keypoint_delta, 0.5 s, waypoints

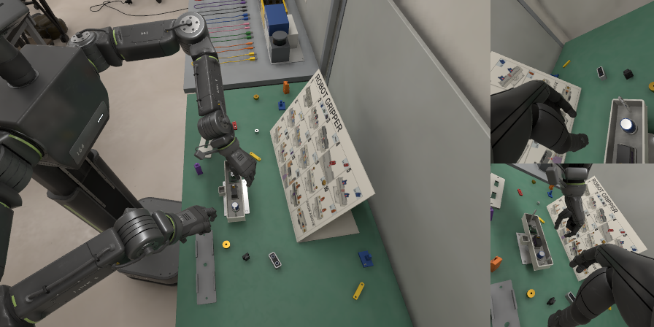R -163 653 253, 0 100 0, 72 0 69, 71, tips 12 -1 104, 20 82 105, 5 82 105, -8 34 56, -18 33 50. L -56 740 435, 0 100 0, -76 0 65, 16, tips 12 -19 105, 13 -59 106, 5 -36 62, -8 -34 55, -18 -33 50. Base. Camera 912, -5 83 56, 100 7 0

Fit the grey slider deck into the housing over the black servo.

R471700502480501552520501448t500500501i500498500m500498500r500501500l500500500 L631472636497501502504501497t500500500i500500500m500500500r500500500l499500499 B500500500
